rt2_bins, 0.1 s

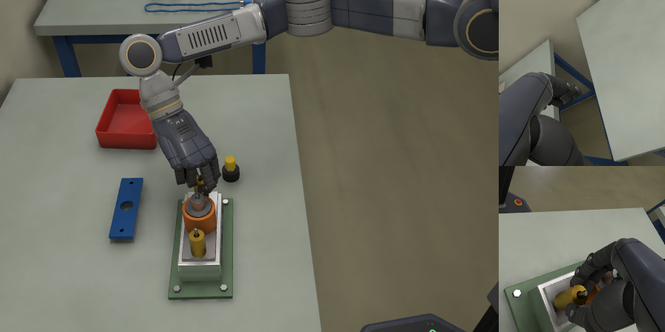R 524 -246 118, 0 -1 -100, -49 87 -1, 17, tips 16 30 124, 24 62 125, 6 62 124, -10 41 62, -21 39 56. L 413 302 276, 0 0 -100, -100 0 0, 96, tips 15 12 123, 21 -106 124, 4 -106 125, -13 -107 122, -28 -104 102. Base. Camera 540 359 760, -12 -69 -71, -98 18 -1

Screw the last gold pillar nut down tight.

0 128 127 128 127 128 84 252 128 130 127 128 127 127 128 128 128 128 128 127 128 128 127 128 128 128 128 128 128 0 128 128 128 128 128 128 128 128 128 128 128 128 128 128 128 128 128 128
